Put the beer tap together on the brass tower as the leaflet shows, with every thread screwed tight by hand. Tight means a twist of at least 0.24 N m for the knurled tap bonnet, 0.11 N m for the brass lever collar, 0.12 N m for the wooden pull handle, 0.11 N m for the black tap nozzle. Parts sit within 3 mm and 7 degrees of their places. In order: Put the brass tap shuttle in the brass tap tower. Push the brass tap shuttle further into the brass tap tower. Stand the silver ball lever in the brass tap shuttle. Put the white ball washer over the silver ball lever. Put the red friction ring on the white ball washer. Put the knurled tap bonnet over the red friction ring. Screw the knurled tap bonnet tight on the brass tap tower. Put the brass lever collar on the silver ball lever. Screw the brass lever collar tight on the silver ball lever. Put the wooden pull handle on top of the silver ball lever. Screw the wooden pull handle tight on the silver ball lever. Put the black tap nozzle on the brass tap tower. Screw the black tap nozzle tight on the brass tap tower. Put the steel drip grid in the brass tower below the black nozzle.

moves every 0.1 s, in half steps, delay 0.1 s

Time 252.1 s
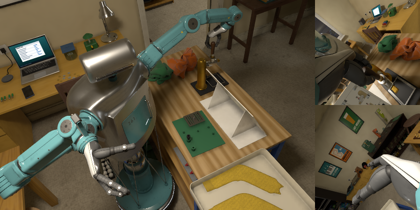C547 R466648325599500485486529405096t515488623i521606624m504606625e364674334 L561728568500600500599500512021t515471624i524436625m506435626e523672541

L502500500500574498500t501482494i498505498m499508496e474440494
L500500500500600500500i499507497
L498498500502614500500t501483494i499509497m500511496
L498498500500616500500
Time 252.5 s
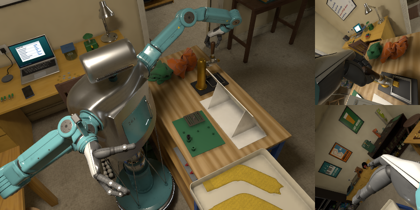C547 R466648324599500485486529405096t515488623i521606624m504606625e363674334 L561728568500600500593500462019t516469623i523435624m506434624e518661540

L498498500500616500500
L498498500500616500500t500482494i499507499m500510497
L498498500502616500500
L498498502500616500500
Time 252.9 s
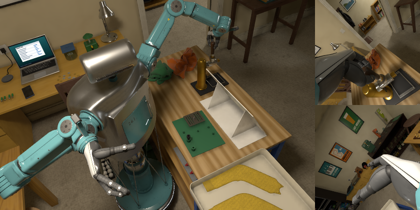C547 R466648324599500485486529405096t515488623i521606624m504606625e363674334 L561728567500600500532500405018t516469623i524437624m506435624e502648544

L496498502500614500500
L498500502500614500500e407494537
L498500502500608500500
L498500502500602500500t494482494m500508497
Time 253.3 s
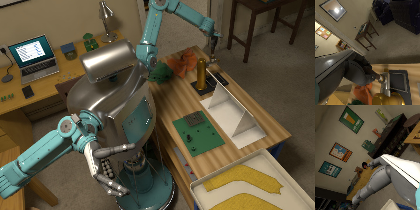C547 R466648325599500485486529405096t515488623i521606624m504606625e364675334 L560728567500600500450500413018t520469624i524437625m506436625e483645552

L500500504500590500500
L498498506500576500500t490485494i499507497m500509496
L497498508500558500500
L497498508500542500500t489487495i500503499m500511495
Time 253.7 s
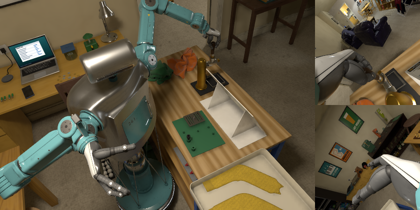C547 R466648324599500485486529405096t515488623i521606624m504606625e363675334 L560728567500600500407500463013t522465623i523440624m506435625e471651560

L497498510500524500500
Lt491490496
Li499501500
L501500508
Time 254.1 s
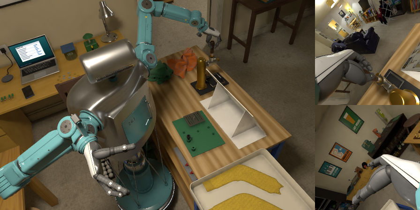C547 R466648324599500485486529405096t515488623i521606624m504606625e363675334 L560728567501600500401501484009t518464622i523443623m507436624e467658565

Lt493487495i499503499m499512496
Lt495491497i500502499m499508497
Lt498497499i501500500m500502499
L499500510500496502500t500501500i501497501m500499500
L499500510500492502500t500501500i500496501m500498500
L499500510500482500500t498502500i500496501m500498500
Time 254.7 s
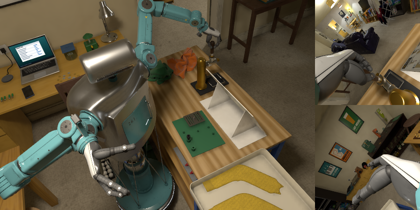C547 R466648324599500485486529405096t515488623i521606624m504606625e364674334 L560728566500600500401501483010t520465623i523444623m507435625e467658565

L499500510500464500500t496502500i500497500m500498499
L499498508500446502500t495507500i500493500m500494499e529450464
L499500508500430502500t494511501i500490501m500492500e534466472
L500500506500420500500t494512501i500488501m500494501e542478475
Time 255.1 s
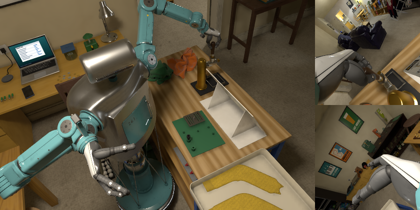C547 R466648324599500485486529405096t515488623i521606624m504606625e363674334 L560728567500600500407500462021t520470623i523436624m507432624e471651560

L502500502500416500500t497508501i500491501m500498501
L502500500500416500500t499503500i500497500
L502500500500416500500t501500500i500501500
L502500500500420500500
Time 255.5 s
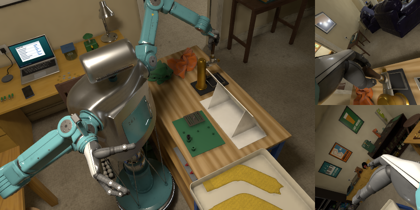C547 R466648325599500485486529405096t515488623i521606624m504606625e363674334 L560728568500600500445500417040t514481624i523425625m507426625e481647555

L500500498500438500500
L500500498502458500500
L500500500500478500500
hold
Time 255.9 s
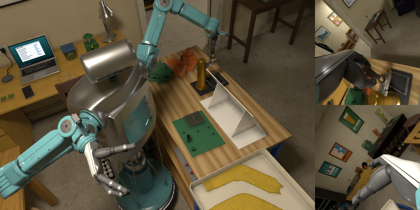C547 R466648325599500485486529405096t515488623i521606624m504606625e364674334 L560728567500600500488500401039t515480624i523427625m507426625e492647550

L500500500500500500500
L500500500
Li500499500
Lt500494500i500505500m500506500
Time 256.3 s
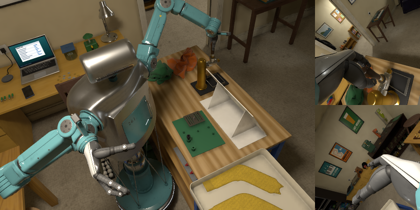C547 R466648325599500485486529405096t515488623i521606624m504606625e363674334 L560728567500600500491500400039t515480624i523427625m507426625e492647550

Lt500489500i500510500m500512500
Lt500489500i500510500m500512500
Lt500489500i500511500
Lt500502500i500504500m500500499
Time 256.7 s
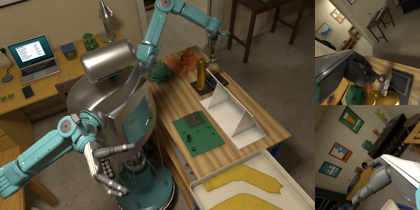C547 R466648325599500485486529405096t515488623i521606624m504606625e363675334 L560728568500600500491500400021t515472625i523435625m507436626e492647550

L502500500500502500500t500494498i500501499m499504498
L500500498500508500500t501483494i499505497m499510496
L500500498500516500500t502475491i498509496m499513495
L500498500500528500500
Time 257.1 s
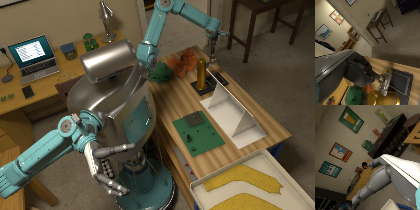C547 R466648325599500485486529405096t515488623i521606624m504606625e363675334 L560728567500600500487500401019t515470624i524437625m506436625e492647550

L500498500500538500500t502477492i498510497m500513495
L500498500500544500500t501476492i499511497
L500498500500546500500t499474490i499513496m500513494
L502498500500542500500
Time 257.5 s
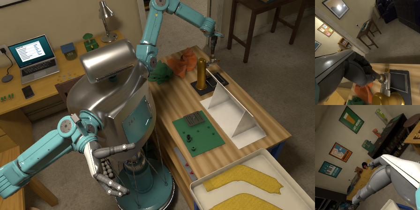C547 R466648325599500485486529405096t515488623i521606624m504606625e364675334 L560728568500600500460500408017t521470624i523436625m506438625e486647553

L502498498500532498500t495474490
L502498498500520498500t494474490
hold
L504498498500504500500t493474490
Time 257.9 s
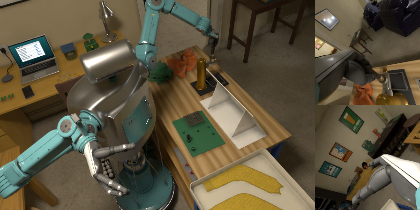C547 R466648325599500485486529405096t515488623i521606624m504606625e363675334 L560728568500600500443501418017t521469624i524437625m506439625e480647555

hold
Lt492474490
L502498498500502500500
L502498498500512500500
L502498498500520500500t491474490m500512495
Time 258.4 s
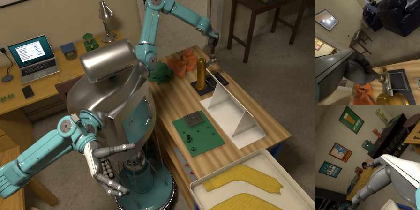C547 R466648325599500485486529405096t515488623i521606624m504606625e363675334 L560728568500600501442500418017t521469624i524437625m506439625e480647555

L502498498498524498500
L504498498498522498500
L504498498500516500500t489474489m500510495
hold
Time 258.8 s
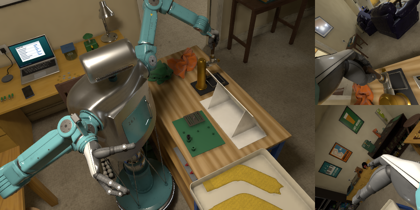C547 R466648325599500485486529405096t515488623i521606624m504606625e364675334 L560728568500600500432500427016t521470624i524436625m506440625e477648557

hold
L502498498
Lt492475490i498511496
L502498500500498500500t495488496i499505498m500506498
L502498500500494500500t501500500i500499500m500501500
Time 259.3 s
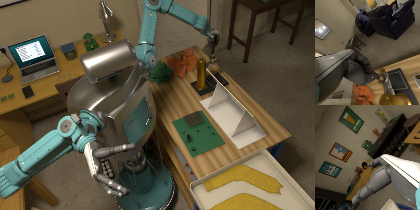C547 R466648325599500485486529405096t515488623i521606624m504606625e363675334 L560728568500600500429500429017t519469624i524437625m506438625e477648557

L500498500500494500500t500501500m500499500
Lt500501500i500498500m500498500
L500498498t499501499i500498500m500498499
L500500498500500500500t500502499i500496500m500497499
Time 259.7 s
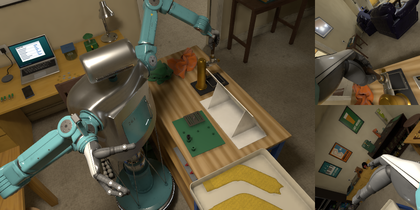C547 R466648325599500485486529405096t515488623i521606624m504606625e363674334 L560728568500600500432500426021t520472624i524436625m506436626e477648556

L500500500t498509500i500491501m500489500
Lt497512501i500488501m501485500
Lt496509500i500492500m501489500
Lt497505500m501496500
